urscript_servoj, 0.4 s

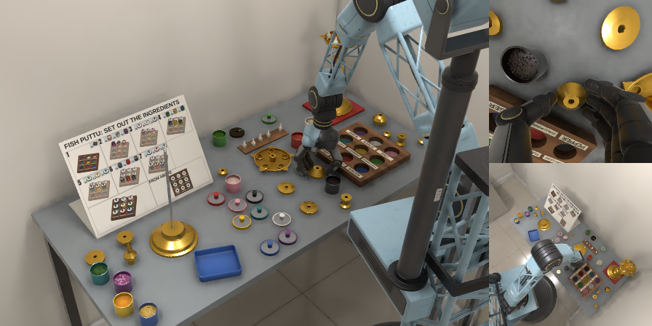R joints -19 37 -7 122 13 22 -47, 587 118 23, -1 0 -100, 66 75 0, 52, tips 0 -37 176, 30 34 178, 0 39 178, -30 33 178. Torso joints 459. Base. Camera -792 842 1284, 74 -25 -63, -32 -95 0
servoj([-0.3261, 0.6446, -0.1278, 2.1284, 0.2182, 0.3854, -0.8259])
rq_move(167)
set_thumb([0.000, -0.037, 0.176])
set_index([0.030, 0.034, 0.178])
set_middle([0.000, 0.039, 0.178])
set_ring([-0.030, 0.033, 0.178])
set_torso([0.459])
set_base([0.000, 0.000, 0.0000])

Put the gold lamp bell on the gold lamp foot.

servoj([-0.3375, 0.6487, -0.1265, 2.1258, 0.2210, 0.3828, -0.8157])
rq_move(195)
set_thumb([0.000, -0.031, 0.175])
set_index([0.030, 0.031, 0.178])
set_middle([0.000, 0.030, 0.178])
set_ring([-0.030, 0.030, 0.178])
